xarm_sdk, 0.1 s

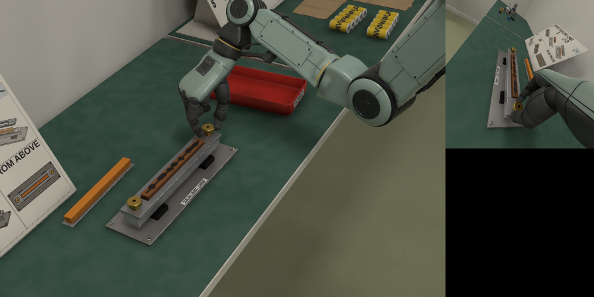R 619 145 924, 0 -1 -100, 17 99 -1, 12, tips 20 35 149, 21 77 150, 8 54 76, -13 51 67. Camera -263 871 1737, 60 -52 -61, -68 -74 -4
arm.set_servo_cartesian([618.5, 144.9, 924.0, -179.7, 0.0, 170.4])
arm.set_gripper_position(89)
arm.move_thumb(20.2, 34.6, 148.9)
arm.move_index(20.6, 77.4, 149.8)
arm.move_middle(8.4, 54.1, 76.0)
arm.move_ring(-13.5, 51.4, 67.4)

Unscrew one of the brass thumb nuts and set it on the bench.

arm.set_servo_cartesian([619.7, 145.0, 925.4, -179.6, 0.0, 170.3])
arm.set_gripper_position(93)
arm.move_thumb(19.9, 34.7, 148.6)
arm.move_index(20.6, 78.7, 149.9)
arm.move_middle(8.3, 53.3, 76.7)
arm.move_ring(-13.4, 50.5, 68.0)
